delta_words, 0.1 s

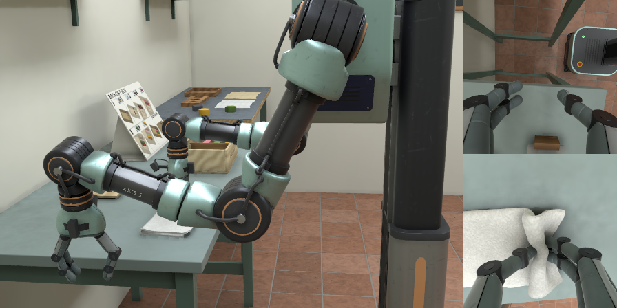R -160 544 1580, 0 100 1, 20 -1 98, 7, tips 0 -12 143, 12 13 145, -12 13 145. L -281 478 1016, 3 98 17, 99 -1 -13, 50, tips 0 34 146, 12 -33 147, -12 -33 147. Base. Camera 563, -1 24 97, 100 2 0

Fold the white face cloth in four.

R right 1 down 4 tipaway 0 close 7t500516493i500487495m500486495 L right 0 close 1t500501500i500500500m500500500 B500500500
